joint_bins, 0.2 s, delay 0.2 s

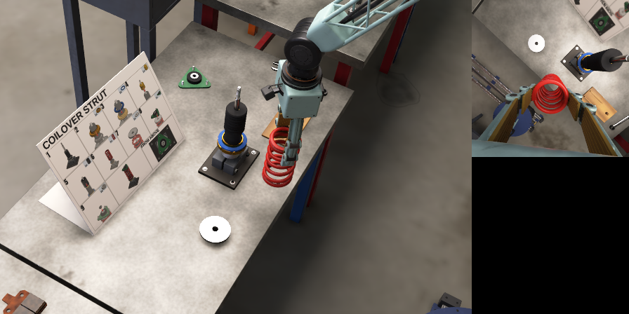R joints -6 36 109 0 35 -31, 753 71 241, 0 0 -100, 60 -80 0, 80. Torso joints 155. Camera 431 1146 1520, 25 -59 -77, -87 -48 9

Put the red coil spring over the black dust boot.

128 123 120 128 140 128 98 128
